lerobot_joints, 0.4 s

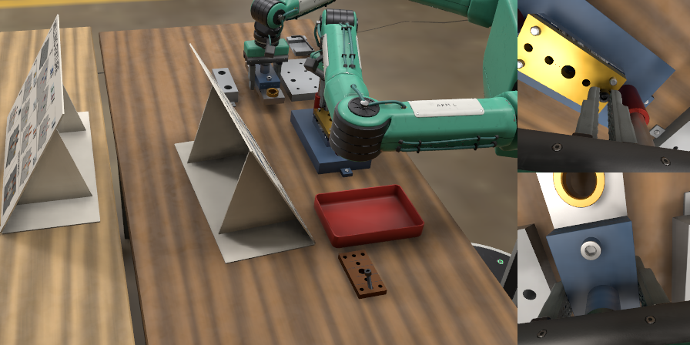R joints 92 26 -96 76 -88 85 -64, 701 -143 29, 0 0 -100, 92 39 0, 56. L joints 90 23 -85 105 91 -94 -49, 524 19 89, 1 -1 -100, 75 -67 1, 11. Torso joints 523. Camera 508 1461 958, 9 -79 -61, -99 -16 5
{"right_j1.pos": 91.7, "right_j2.pos": 26.3, "right_j3.pos": -96.0, "right_j4.pos": 75.9, "right_j5.pos": -87.6, "right_j6.pos": 84.7, "right_j7.pos": -63.7, "right_grip.pos": 51, "left_j1.pos": 90.5, "left_j2.pos": 22.6, "left_j3.pos": -84.8, "left_j4.pos": 105.3, "left_j5.pos": 90.9, "left_j6.pos": -94.2, "left_j7.pos": -49.1, "left_grip.pos": 10, "t1.pos": 522.9}

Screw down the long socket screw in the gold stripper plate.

{"right_j1.pos": 92.3, "right_j2.pos": 26.5, "right_j3.pos": -95.7, "right_j4.pos": 76.2, "right_j5.pos": -87.3, "right_j6.pos": 85.3, "right_j7.pos": -63.6, "right_grip.pos": 42, "left_j1.pos": 90.8, "left_j2.pos": 22.6, "left_j3.pos": -84.9, "left_j4.pos": 105.4, "left_j5.pos": 91.6, "left_j6.pos": -94.7, "left_j7.pos": -102.2, "left_grip.pos": 0, "t1.pos": 522.1}
